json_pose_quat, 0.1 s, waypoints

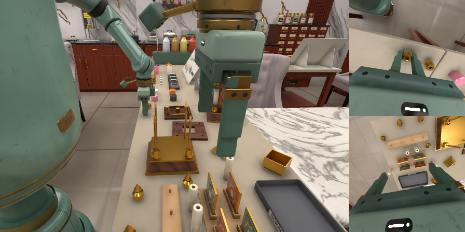R 399 -99 257, 0 0 -100, 0 100 0, 110. L 255 456 17, 0 0 -100, 0 100 0, 25. Base. Camera 325 -337 386, 7 89 -44, 100 -7 2
{"right": {"position": [0.399, -0.099, 0.257], "rotation": [0.001, 0.000, -1.000, 0.000], "gripper": 0.110}, "left": {"position": [0.255, 0.456, 0.017], "rotation": [0.002, 0.000, -1.000, 0.002], "gripper": 0.025}, "base": [0.000, 0.000, 0.000]}

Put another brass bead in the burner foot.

{"left": {"position": [0.255, 0.456, 0.021], "rotation": [0.000, 0.000, -1.000, 0.000], "gripper": 0.019}}
